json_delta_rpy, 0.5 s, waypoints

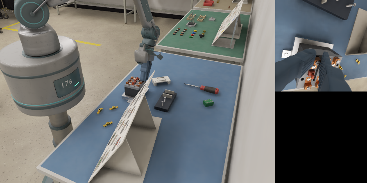R 347 342 100, 9 -44 -89, 12 -88 45, 12. Base. Camera 884 -535 732, -45 69 -57, 84 54 -2

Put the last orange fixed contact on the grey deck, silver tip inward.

{"arm": {"position": {"x": 0.1, "y": 0.2, "z": 0.4}, "rotation": {"roll": -0.1, "pitch": 0.2, "yaw": -0.4}, "grip": 0.30}, "base": {"forward": 0.3, "left": -0.2, "turn_left": 0.0}}
